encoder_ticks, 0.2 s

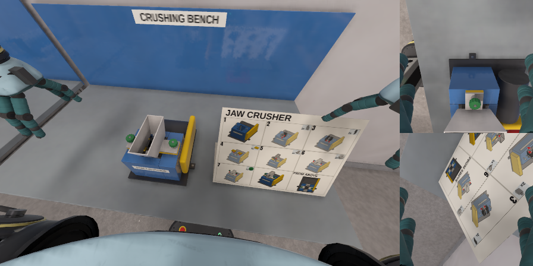R joints 145 80 -110 121 116 -115 15, 331 -332 314, 0 -1 -100, 87 49 0, 112, tips 18 -66 131, 19 66 131, -19 66 131, -19 -66 131. L joints 12 95 17 111 -74 115 22, 349 419 296, 0 0 -100, 100 -5 0, 112, tips 19 66 131, 19 -66 131, -19 -66 131, -19 66 131. Torso joints 634. Camera 126 7 546, 60 5 -79, 9 -100 0
3702,2963,797,3421,3371,738,2216,112,18,-66,131,19,66,131,-19,66,131,-19,-66,131,2187,3127,2246,3310,1210,3361,2298,112,19,66,131,19,-66,131,-19,-66,131,-19,66,131,634

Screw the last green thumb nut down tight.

done
